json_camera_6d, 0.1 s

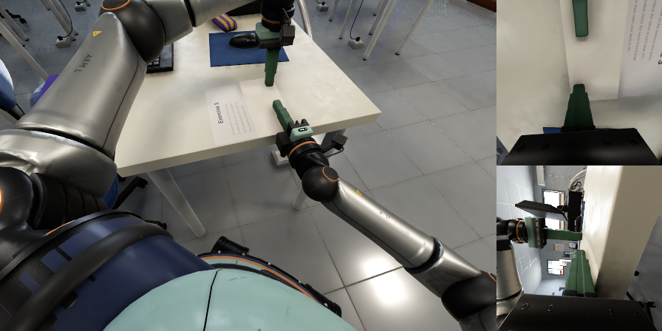R 73 -148 496, -27 -79 55, 0 57 82, 0. L 58 -232 550, -1 54 84, -96 21 -15, 0. Camera 1083, 0 -56 -83
{"right": {"position": [0.073, -0.148, 0.496], "rotation": [0.963, -0.221, 0.155, -0.001, 0.571, 0.821], "gripper": 0.000}, "left": {"position": [0.058, -0.232, 0.550], "rotation": [0.264, 0.812, -0.522, -0.965, 0.214, -0.155], "gripper": 0.000}}

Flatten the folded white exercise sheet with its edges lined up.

{"right": {"position": [0.073, -0.146, 0.498], "rotation": [0.963, -0.219, 0.156, -0.002, 0.574, 0.819], "gripper": 0.000}, "left": {"position": [0.059, -0.227, 0.547], "rotation": [0.263, 0.811, -0.523, -0.965, 0.213, -0.155], "gripper": 0.000}}
